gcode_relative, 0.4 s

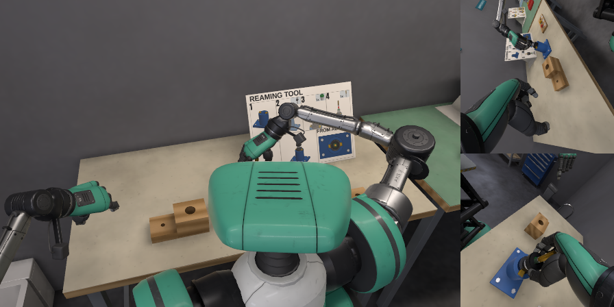R 449 -199 153, -2 -1 -100, 10 99 -1, 35, tips 14 23 124, 21 72 125, 4 72 125, -12 67 122, -27 69 109. L 426 272 229, 49 4 -87, -9 100 -1, 41, tips 16 -9 125, 15 -84 126, 7 -44 74, -9 -40 66, -21 -39 60. Base. Camera -217 224 879, 69 -34 -64, -45 -89 0

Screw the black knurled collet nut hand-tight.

T1 G91 G1 X1.0 Y1.9 Z0.0 A-0.8 B-0.7 C-42.4 S19.8
T2 G91 G1 X0.0 Y0.0 Z0.0 A0.0 B0.0 C0.0 S40.3
